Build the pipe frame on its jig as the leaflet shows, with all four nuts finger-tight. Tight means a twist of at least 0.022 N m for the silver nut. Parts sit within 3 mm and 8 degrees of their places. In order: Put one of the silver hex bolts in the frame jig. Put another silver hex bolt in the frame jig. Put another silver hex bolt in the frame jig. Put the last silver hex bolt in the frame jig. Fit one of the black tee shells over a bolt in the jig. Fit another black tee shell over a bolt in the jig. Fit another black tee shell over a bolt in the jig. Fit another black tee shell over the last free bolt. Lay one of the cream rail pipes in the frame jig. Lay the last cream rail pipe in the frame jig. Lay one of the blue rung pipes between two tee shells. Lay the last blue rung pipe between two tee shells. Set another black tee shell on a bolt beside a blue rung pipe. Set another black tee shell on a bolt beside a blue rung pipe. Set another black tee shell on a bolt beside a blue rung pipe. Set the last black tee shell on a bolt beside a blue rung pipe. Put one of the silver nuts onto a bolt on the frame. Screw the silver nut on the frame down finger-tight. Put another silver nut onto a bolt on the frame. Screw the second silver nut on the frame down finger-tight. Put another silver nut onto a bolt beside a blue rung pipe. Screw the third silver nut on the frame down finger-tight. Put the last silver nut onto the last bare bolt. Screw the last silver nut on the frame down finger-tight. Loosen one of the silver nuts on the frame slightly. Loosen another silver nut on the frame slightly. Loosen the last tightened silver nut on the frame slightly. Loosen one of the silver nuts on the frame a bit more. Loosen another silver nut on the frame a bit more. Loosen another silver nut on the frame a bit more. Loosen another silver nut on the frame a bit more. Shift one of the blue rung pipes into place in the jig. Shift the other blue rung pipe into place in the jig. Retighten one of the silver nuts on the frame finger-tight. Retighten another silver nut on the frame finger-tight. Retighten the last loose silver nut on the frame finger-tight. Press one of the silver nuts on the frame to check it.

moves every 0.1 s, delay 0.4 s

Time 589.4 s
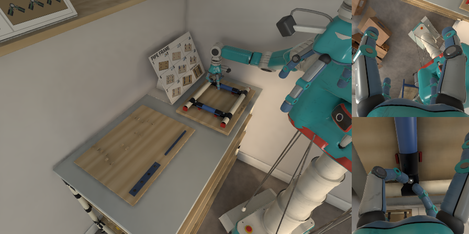C545 R558695527506600497401505486014t500486610i596500609m500514611r404500609e618639493 L562559322500600500453500588126t500573623i573500623m500427623r427500623e620539294

Rt500504501m500495500
R500500500500498500500t500504501m500495500
Rt500504501m500495500
R501500500499495500500t500502498m500495496
R501500500498479501500t500509492i498500502m500485487r504500503
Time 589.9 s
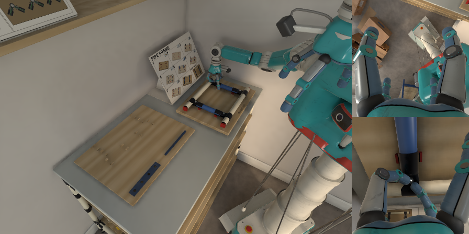C545 R558695527506600497401505486004t500491610i596500609m500509611r404500609e618639493 L562559322500600500453500588126t500573623i573500623m500427623r427500623e620539294

R501501500498463501500t500514486i496500503m500477476r505500504
R501500500498457501500t500516485i495500504m500475473r505500504
R500500501497455502500t500517485i495500504m500474473r505500504
R500500501497455502500i495500504r505500504
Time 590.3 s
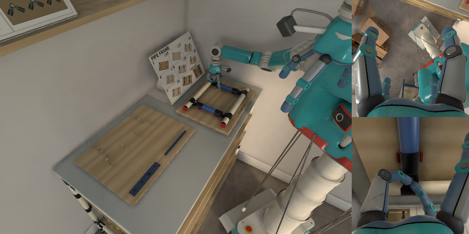C545 R558695527506600496404504471003t500492611i596500609m500509612r405500609e618638494 L562559322500600500453500588126t500573623i573500623m500427623r427500623e620539294

R500499501497455502500t500516485i495500504r506500504
R500500501497455501500i494500504r506500504
R500500501498455501500i494500504m500474472r506500504
R500499501498455502500i494500503r506500503
